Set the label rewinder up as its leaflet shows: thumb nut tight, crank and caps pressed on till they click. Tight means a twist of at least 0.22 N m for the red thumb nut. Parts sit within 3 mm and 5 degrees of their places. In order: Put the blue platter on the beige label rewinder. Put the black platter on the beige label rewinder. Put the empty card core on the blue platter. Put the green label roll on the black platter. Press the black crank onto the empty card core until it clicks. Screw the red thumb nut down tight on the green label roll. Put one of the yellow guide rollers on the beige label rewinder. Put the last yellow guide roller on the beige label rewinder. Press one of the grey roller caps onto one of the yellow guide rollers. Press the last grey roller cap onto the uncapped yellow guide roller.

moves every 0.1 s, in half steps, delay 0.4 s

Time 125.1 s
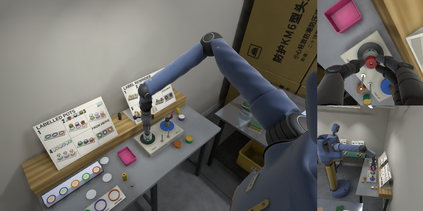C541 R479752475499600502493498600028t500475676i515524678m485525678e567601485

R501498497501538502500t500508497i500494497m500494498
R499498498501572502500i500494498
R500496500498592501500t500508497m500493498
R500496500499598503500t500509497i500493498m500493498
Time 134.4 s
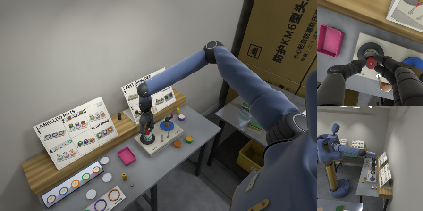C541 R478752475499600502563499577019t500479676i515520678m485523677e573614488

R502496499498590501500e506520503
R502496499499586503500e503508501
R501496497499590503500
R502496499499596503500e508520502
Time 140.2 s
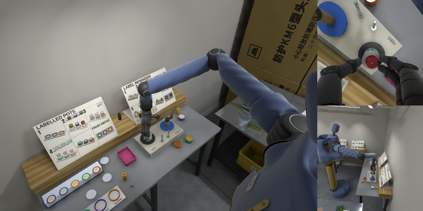C541 R479752476499600502491502400046t500465677i515534678m485534678e578624490

R497496495501402497500
R499496494502404499500
R500498496502402499500e486480494
R500496496502402499500
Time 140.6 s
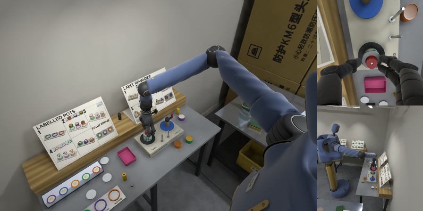C541 R479752476499600502561502421046t500465677i515534678m485534678e577620490

R499494494502400499500
R501496493501402497500e486480494
R502498495501402497500
R500496496500420500500
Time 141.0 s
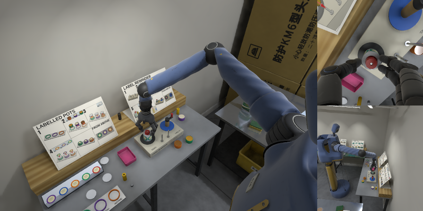C541 R478752476499600502599501483046t500465677i515534678m485534678e574615489

R503496496500460500500
R504496498500490500500
hold
hold
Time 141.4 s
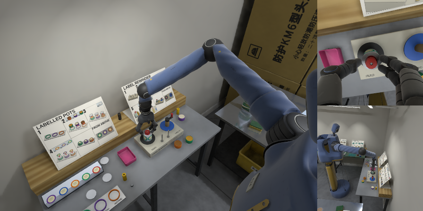C541 R478752475499600503585499553046t500465677i515534678m485534678e571609487

R500474496e505502502
R497450490503498501500e516502505
R489444467507492505500e514498504
R481458440513486511500e503504501
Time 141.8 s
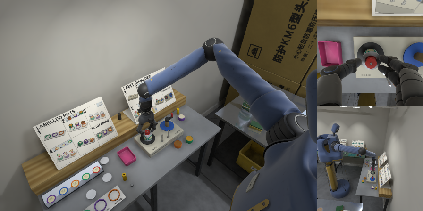C541 R478752475499600502579499561046t500465677i515534678m485534678e571608487

R472480417517482516500e494520501
R466500407518480517500
R465510405519478519500
R467514409518476522500
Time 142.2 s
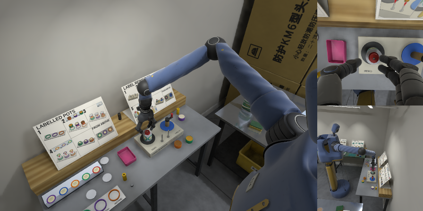C541 R477744471496600506576500564046t500465677i515534678m485534678e574608488

R470514409517476523500
R473514415517478523500e465524489
R473514415515478524500e465526489
R472518413513476525500e468532490
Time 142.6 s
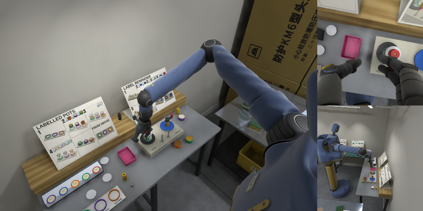C541 R469744452481596518565499576046t500465677i515534678m485534678e569610487

R472522413514476526500
R472524413512478527500
R471530411510478527500
R470536414509478525500e483566493
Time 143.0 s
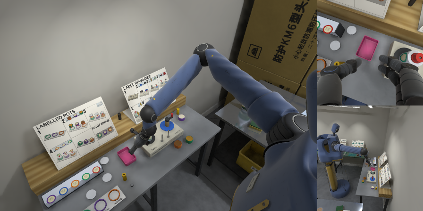C541 R462747434462589524552499586046t500465677i515534678m485534678e560615484

R476538429507482521500e495566498
R483536446504486516500e522582507
R490528464501492511500e524566507
R496522480e511536503
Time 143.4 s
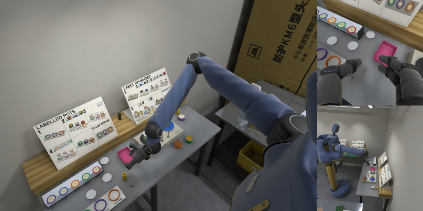C541 R455753415442578523537500593046t500465677i515534678m485534678e552625481

R495512487500498504500e502514499
R496508488e503510501
hold
hold
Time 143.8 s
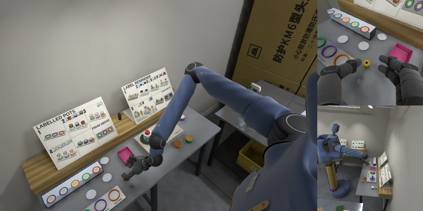C541 R451760405434572521529500596046t500465677i515534678m485534678e550639479

hold
R499520494m500499500
R495542491t500504499i500497499m500497499
R492550493t500502500i500498500m500498500
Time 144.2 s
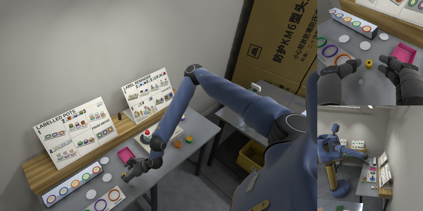C541 R450762404433571520529500596046t500465677i515534678m485534678e550642479

R490546498t500505499i500497499m500496499
R494536497t500499500i500501500m500500501
R495524498t500499500i500500501
R497514499m500501500
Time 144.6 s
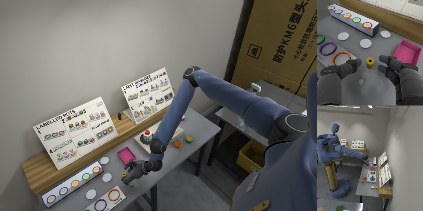C541 R449768403433571520529500596043t500467676i515532678m485532678e548644478

R499508498
hold
R501498497
hold
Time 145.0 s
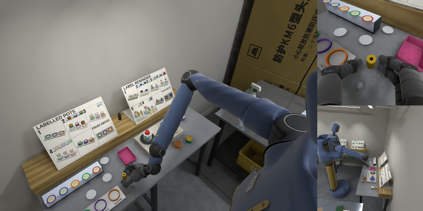C541 R448776403433571520529500596042t500467676i515532678m485532679e546649476

hold
Rt500504500i500494499m500495500
hold
Rt500504500
Rt500504500i500496500m500495500
Rt500504500i500496500
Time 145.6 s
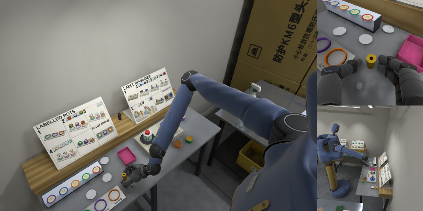C541 R448777403433571520529500596042t500467676i515531678m485531678e546650475

Rt500504500i500496500m500496500
Rt500504500i500496500m500496500
Rt500504500i500496500m500496500
Rt500504500i500496500m500496500
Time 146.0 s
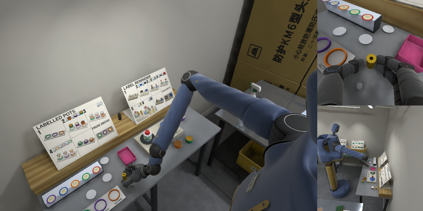C541 R448777403433571520529500596030t500473676i515525678m485525678e546650475

Rt500504500i500496500m500496500
Rt500501500i500499500m500496500
Rt500498500i500501500m500495500
R501494497t500502500i500498500m500499500
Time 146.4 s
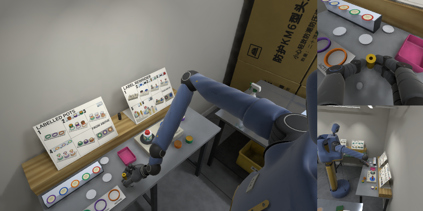C541 R448777403433571520529500596020t500478676i515520678m485521678e546650475

R501488497t500506499i500496499m500498499
R500472500m500500499
R501450502i500496499m500497499
R507426505501502497500
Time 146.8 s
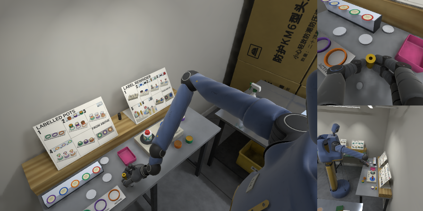C541 R448777403433571520529500596018t500478676i515520678m485517678e546650475

R513406511501508497500m500496499
R524406528499512498500t500505498i500495498e533454523
R541420548499512498500e553450531
R557440565501512497500
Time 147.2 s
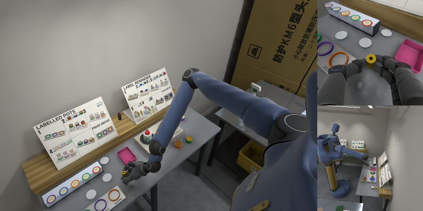C541 R448771404432571520529500596016t500480677i515519678m485518678e547647477

R565456576501514497500
R568470581501516497500
R571478582501516497500e596478531
R571482582501516497500e598478527
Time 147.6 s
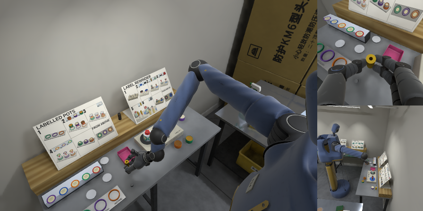C541 R455751412435572524536501593015t500480676i515519678m485518678e556637482

R568484581501516497500e602486525
R571486582500516496500e609490521
R571484582501514497500e613486517
R571484582501514497500
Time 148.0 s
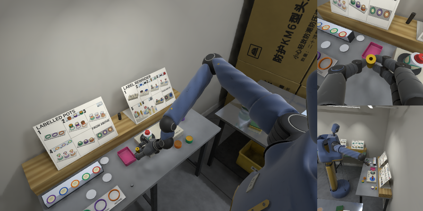C541 R470745430439573531545501589015t500480676i515519678m485518678e575631490

R570486581499516498500
R568484581499514498500
R570488581501512497500e617496494
R570490581501512497500
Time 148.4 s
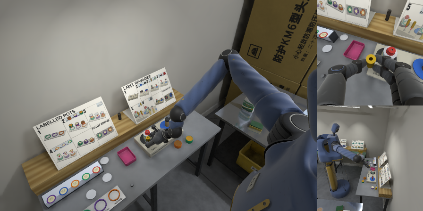C541 R485743449444574537555500584015t500480676i515519678m485518678e598627494

R569494579499512498500
R559500568500510500500
R545508551
R528508531502502499500
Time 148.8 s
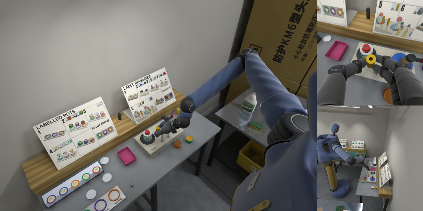C541 R501741467449575542563500578015t500480676i515519678m485518678e623627494

hold
hold
R500496496
hold
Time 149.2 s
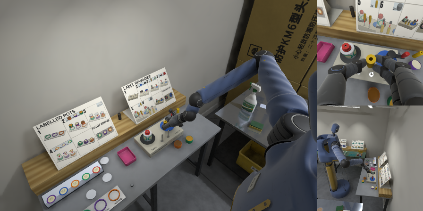C541 R512742481452576544567500574015t500480676i515519678m485518678e644628491

hold
hold
Ri500496499m500496498
hold
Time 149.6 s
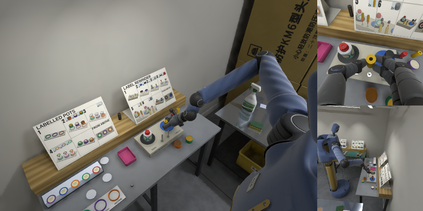C541 R512742482452576545567499574015t500480676i515519678m485518678e646629491

hold
hold
R512500489498500501500
R523504479496500502500
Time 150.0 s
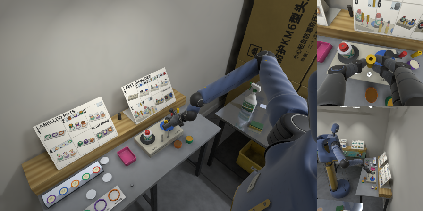C541 R513742482452576545567499574015t500480676i515519678m485517678e646629491

R524508478497500504500
R519510481
R510512490
R502514495
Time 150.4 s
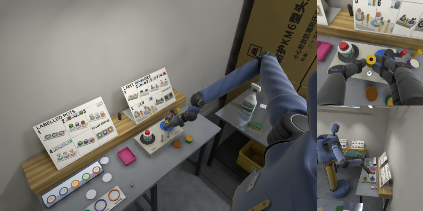C541 R514743481452576544567500574015t500481676i515519678m485516677e647629490

R501518497
R501522497m500498500
R503538496
R501550497
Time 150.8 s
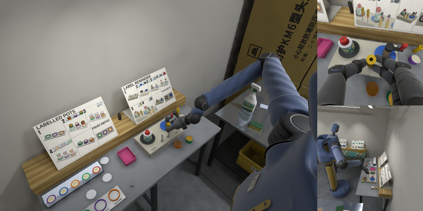C541 R517745478451576543567502574015t500481676i515519678m485516677e651630489

R502554499
R504552498
R501538497
R502524499
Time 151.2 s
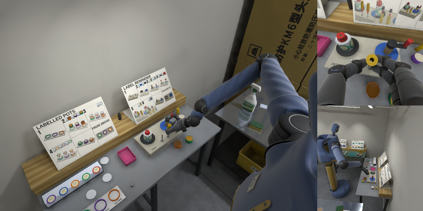C541 R517753478451576543567502574013t500481676i515519678m485515677e649632490

R504510498
hold
hold
R501504497
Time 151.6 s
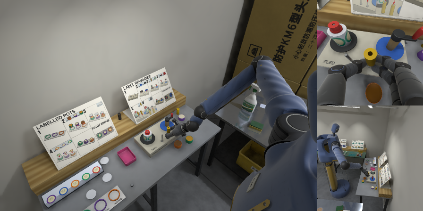C541 R517763478451576543568502574013t500481676i515519678m485514677e645635491

R499510498
R499512498500500500500
R499508498
Rt500501500i500497499m500501500
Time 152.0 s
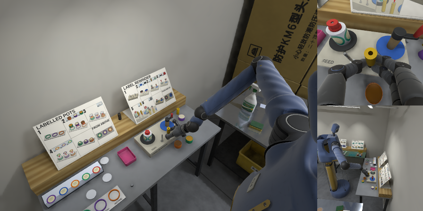C541 R517764478451576543567502574013t500481676i515519678m485514677e645636491

R502498499
hold
Rt500502499
Ri500498499
